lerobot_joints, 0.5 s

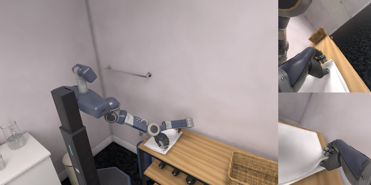R joints 53 64 -47 24 91 -84 -96, 560 -458 37, 12 17 -98, 57 79 21, 22, tips 15 28 124, 21 65 125, 4 66 125, -12 66 122, -28 68 109. L joints -56 64 -50 18 88 -25 -51, 312 -469 40, 0 -37 -93, 0 93 -37, 22, tips 15 -28 124, 21 -66 125, 4 -66 125, -13 -66 122, -28 -68 109. Torso joints 491. Camera -544 -1021 999, 68 60 -42, 63 -78 -8
{"right_j1.pos": 52.7, "right_j2.pos": 64.2, "right_j3.pos": -47.1, "right_j4.pos": 24.1, "right_j5.pos": 91.3, "right_j6.pos": -84.0, "right_j7.pos": -95.9, "right_grip.pos": 23, "right_thumb_x.pos": 15.1, "right_thumb_y.pos": 28.3, "right_thumb_z.pos": 124.5, "right_index_x.pos": 21.1, "right_index_y.pos": 65.2, "right_index_z.pos": 125.0, "right_middle_x.pos": 3.6, "right_middle_y.pos": 65.7, "right_middle_z.pos": 124.8, "right_ring_x.pos": -12.4, "right_ring_y.pos": 66.0, "right_ring_z.pos": 122.1, "right_little_x.pos": -27.8, "right_little_y.pos": 68.3, "right_little_z.pos": 109.3, "left_j1.pos": -56.4, "left_j2.pos": 64.2, "left_j3.pos": -49.6, "left_j4.pos": 17.8, "left_j5.pos": 88.1, "left_j6.pos": -25.2, "left_j7.pos": -51.0, "left_grip.pos": 23, "left_thumb_x.pos": 15.0, "left_thumb_y.pos": -28.3, "left_thumb_z.pos": 124.4, "left_index_x.pos": 20.9, "left_index_y.pos": -65.5, "left_index_z.pos": 125.1, "left_middle_x.pos": 4.0, "left_middle_y.pos": -65.5, "left_middle_z.pos": 125.4, "left_ring_x.pos": -12.8, "left_ring_y.pos": -65.9, "left_ring_z.pos": 121.7, "left_little_x.pos": -27.5, "left_little_y.pos": -67.9, "left_little_z.pos": 109.3, "t1.pos": 490.6}

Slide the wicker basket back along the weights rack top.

{"right_j1.pos": 58.0, "right_j2.pos": 63.9, "right_j3.pos": -49.6, "right_j4.pos": 31.0, "right_j5.pos": 92.6, "right_j6.pos": -83.0, "right_j7.pos": -89.3, "right_grip.pos": 54, "right_thumb_x.pos": 15.0, "right_thumb_y.pos": 11.9, "right_thumb_z.pos": 124.5, "right_index_x.pos": 21.1, "right_index_y.pos": 81.3, "right_index_z.pos": 125.0, "right_middle_x.pos": 3.6, "right_middle_y.pos": 81.1, "right_middle_z.pos": 124.9, "right_ring_x.pos": -12.5, "right_ring_y.pos": 81.8, "right_ring_z.pos": 121.1, "right_little_x.pos": -27.8, "right_little_y.pos": 83.8, "right_little_z.pos": 109.4, "left_j1.pos": -59.1, "left_j2.pos": 64.1, "left_j3.pos": -38.6, "left_j4.pos": 14.3, "left_j5.pos": 98.4, "left_j6.pos": -22.5, "left_j7.pos": -70.6, "left_grip.pos": 49, "left_thumb_x.pos": 15.0, "left_thumb_y.pos": -15.3, "left_thumb_z.pos": 124.3, "left_index_x.pos": 21.0, "left_index_y.pos": -78.8, "left_index_z.pos": 125.1, "left_middle_x.pos": 3.9, "left_middle_y.pos": -78.7, "left_middle_z.pos": 125.4, "left_ring_x.pos": -12.8, "left_ring_y.pos": -79.2, "left_ring_z.pos": 121.7, "left_little_x.pos": -27.6, "left_little_y.pos": -81.3, "left_little_z.pos": 109.4, "t1.pos": 489.9}
